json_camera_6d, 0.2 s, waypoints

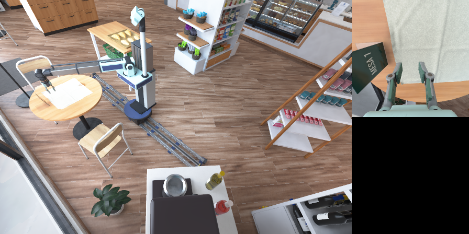R -1356 -285 1691, -10 62 78, 64 -56 53, 40. Base. Camera 1411, 11 -62 -78
{"arm": {"position": [-1.356, -0.285, 1.691], "rotation": [-0.764, -0.551, 0.337, 0.637, -0.562, 0.527], "gripper": 0.040}, "base": [0.000, 0.000, 0.000]}

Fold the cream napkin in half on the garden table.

{"arm": {"position": [-1.307, -0.321, 1.726], "rotation": [-0.758, -0.557, 0.340, 0.644, -0.556, 0.526], "gripper": 0.040}, "base": [0.000, 0.000, 0.000]}
